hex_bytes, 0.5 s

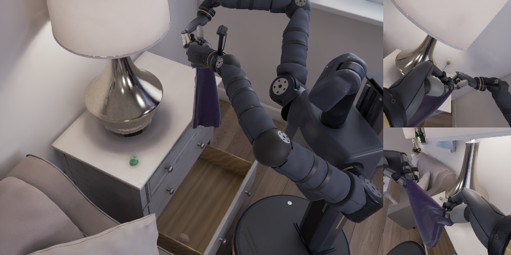R 21 936 1193, 14 74 -65, -96 -6 -27, 0, tips 18 40 125, 25 53 126, 7 49 127, -10 43 55, -22 42 51. L 41 838 1119, 16 35 92, 99 -10 -13, 0, tips 14 -38 125, 24 -48 125, 7 -48 126, -10 -43 56, -22 -42 51. Camera 2007, 1 75 66, 100 -1 0

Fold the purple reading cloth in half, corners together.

8477F493880BA06831FFF80080080080080080080080080080080080080080080080A8157D77F77437B7FFF800800800800800800800800800800800800800800800
